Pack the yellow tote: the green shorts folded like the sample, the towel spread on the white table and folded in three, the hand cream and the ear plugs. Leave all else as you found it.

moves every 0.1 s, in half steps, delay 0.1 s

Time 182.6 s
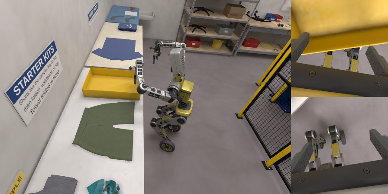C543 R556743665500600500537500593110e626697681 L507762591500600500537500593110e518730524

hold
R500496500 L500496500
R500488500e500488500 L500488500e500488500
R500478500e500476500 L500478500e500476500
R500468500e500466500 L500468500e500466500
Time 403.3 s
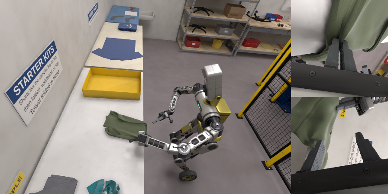C543 R553789477420503440521408467060e622779577 L520794439497583556496444583006e590740385

R523532524472538473500e525528475
R526530523475534475500e522526479
R527528521479530478500e520522482
R523524519483526482500e518518483
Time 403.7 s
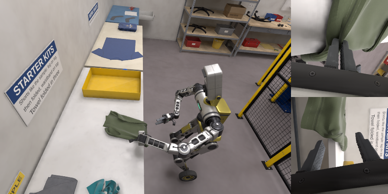C543 R559795482408510462495401485060e627784573 L520794439497583556496444583006e590741385

R520518517487522487500e516512486
R516514512492516490500e511510490
R511510509494510494500
hold
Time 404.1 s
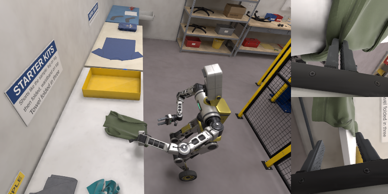C543 R563799486405516474484401495060e630786570 L520794439497583556496444583006e590740385

hold
R500500500501500498500
hold
R500500500500500500500
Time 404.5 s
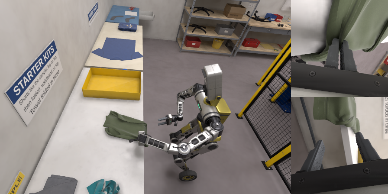C543 R563799486405517475483401495060e630786570 L520794439497583556496444583006e590740385

L500492500497500501500
L499478502493498500500
L499466502488496500500
L501458503487496499500
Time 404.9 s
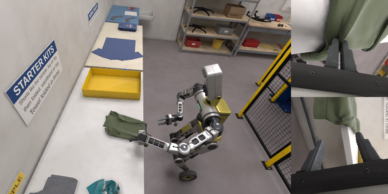C543 R563799486405517475484401496060e630786570 L520791439497585553495447584006e589737385

L502454504485496498500
L501450505484496500500
L502448508484496500500
L504446509482494498500
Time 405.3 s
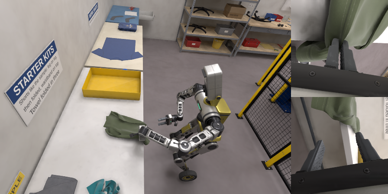C543 R563800486405517475484401496060e630786570 L520781440496590543492457590006e588730386

L506444509482494496500
L510440511480494495500
L511440513478492494500
L511442516478492494500
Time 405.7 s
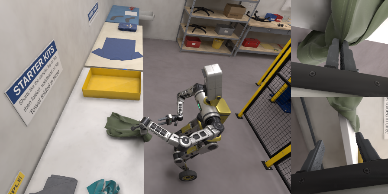C543 R563800486405517475484401496060e630786570 L522769442497595530486470594006e585721390

L513442517480492495500
L514442516482492496500
L512444515483492494500
L512448512485492491500
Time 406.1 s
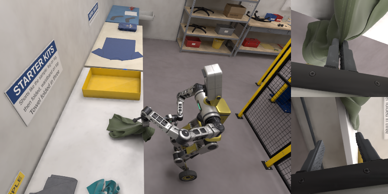C543 R563800486405517475484401496060e630786570 L525757446500599515479485597005e583712398

L512450512486492492500
L512452512488492493500
L512456512490492494500
L511462509490492494500
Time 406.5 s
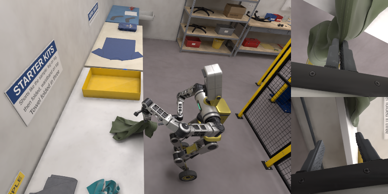C543 R563800486405517475484401496060e630786570 L527747448505600506473496596005e582706406

L507474507493494496500
L503488502
L500496500
hold
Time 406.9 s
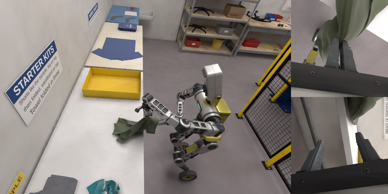C543 R563800486405517475484401496060e630786570 L528742449508600502470500595005e582704409

hold
hold
hold
hold
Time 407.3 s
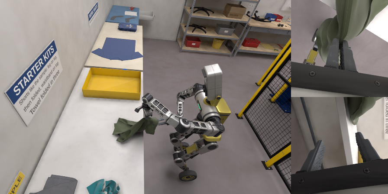C543 R563800486405517475484401496060e630786570 L528742450508600503470500595005e582704409

hold
hold
hold
hold
